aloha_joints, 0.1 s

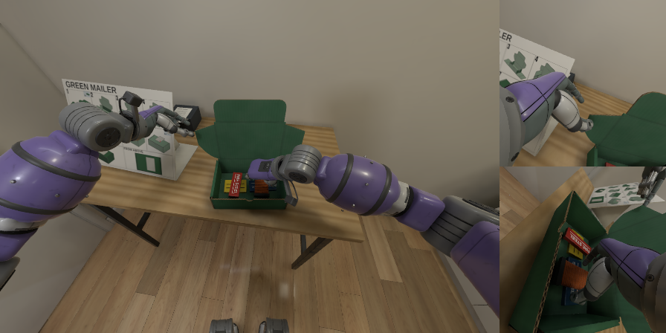R joints 73 39 -69 110 42 -54 -8, 496 -40 834, 32 -12 -94, 35 94 0, 43, tips 15 7 124, 15 86 125, 7 43 74, -10 40 66. L joints 53 50 -21 116 44 -59 79, 573 187 1002, 31 -67 -67, -91 -42 0, 26, tips 15 -18 124, 15 -75 125, 6 -44 74, -10 -40 66. Torso joints 430. Base. Head 0 50. Camera 164 0 1308, 64 0 -76, 0 -100 0
[0.917, 0.868, -0.371, 2.025, 0.776, -1.023, 1.383, 0.27, 0.015, -0.018, 0.124, 0.015, -0.075, 0.125, 0.006, -0.044, 0.074, -0.010, -0.040, 0.066, 1.272, 0.681, -1.203, 1.918, 0.731, -0.940, -0.143, 0.45, 0.015, 0.007, 0.124, 0.015, 0.086, 0.125, 0.007, 0.043, 0.074, -0.010, 0.040, 0.066, 0.430, 0.000, 0.000, 0.000, 0.001, 0.871]

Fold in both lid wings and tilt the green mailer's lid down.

[0.917, 0.868, -0.371, 2.025, 0.775, -1.023, 1.383, 0.27, 0.015, -0.019, 0.124, 0.015, -0.075, 0.125, 0.006, -0.044, 0.075, -0.010, -0.040, 0.066, 1.288, 0.686, -1.195, 1.937, 0.746, -0.963, -0.138, 0.45, 0.015, 0.007, 0.124, 0.016, 0.087, 0.125, 0.007, 0.044, 0.074, -0.010, 0.040, 0.066, 0.430, 0.000, 0.000, 0.000, 0.001, 0.871]
